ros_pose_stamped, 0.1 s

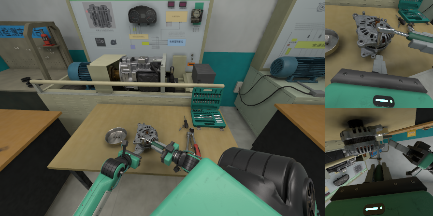R 452 -306 151, 96 26 -6, -26 96 0, 21. L 507 -232 98, 32 -76 -57, -92 -39 0, 0. Camera 117 -60 734, 59 -52 -61, -67 -75 0
right_pose: {position: {x: 0.4523, y: -0.3056, z: 0.1514}, orientation: {x: -0.097, y: 0.723, z: 0.091, w: 0.678}}
right_gripper: {position: 0.0208}
left_pose: {position: {x: 0.5070, y: -0.2319, z: 0.0979}, orientation: {x: 0.739, y: -0.490, z: 0.386, w: 0.256}}
left_gripper: {position: 0.0000}

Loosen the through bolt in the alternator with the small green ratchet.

right_pose: {position: {x: 0.4503, y: -0.2976, z: 0.1514}, orientation: {x: -0.063, y: 0.725, z: 0.063, w: 0.683}}
right_gripper: {position: 0.0000}
